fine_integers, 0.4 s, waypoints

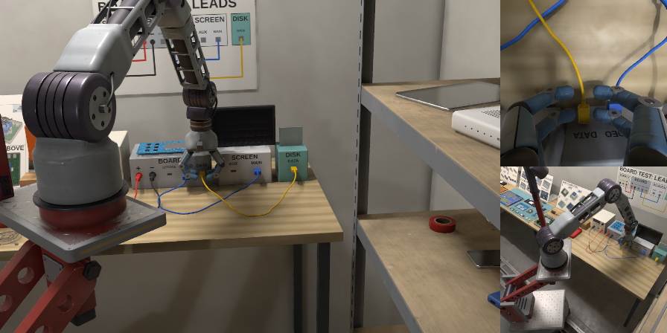R 759 277 841, -2 2 -100, -74 67 3, 24, tips 18 -20 132, 18 20 130, -18 21 131, -18 -20 130. Base. Camera -304 -957 1437, 68 66 -33, 69 -72 -3
75858,27725,84088,12661,-28629,-404,2433,1846,-1998,13153,1842,2034,13046,-1842,2068,13063,-1842,-2039,13038,0,0,0

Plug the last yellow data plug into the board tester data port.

75828,27686,84737,12746,-28614,-337,2508,1863,-2060,13123,1842,2059,13102,-1842,2062,13070,-1842,-2136,13034,6,-1,9
